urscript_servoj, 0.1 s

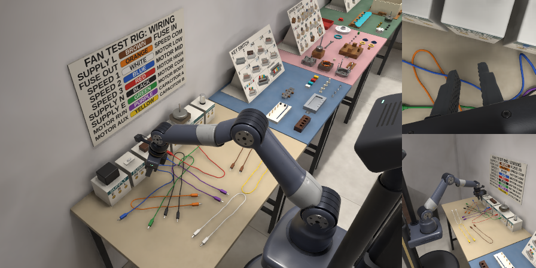R joints -13 52 58 7 52 -20, 685 170 902, 29 16 -94, 50 -86 1, 26. Torso joints 448. Base. Camera -7 726 1906, 45 -58 -68, -79 -61 0
servoj([-0.2323, 0.9018, 1.0051, 0.1180, 0.9066, -0.3553])
rq_move(196)
set_torso([0.448])
set_base([0.000, 0.000, 0.0000])

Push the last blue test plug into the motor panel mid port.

servoj([-0.3000, 0.9534, 0.9196, 0.2247, 0.9699, -0.6425])
set_base([0.000, 0.000, 0.0004])
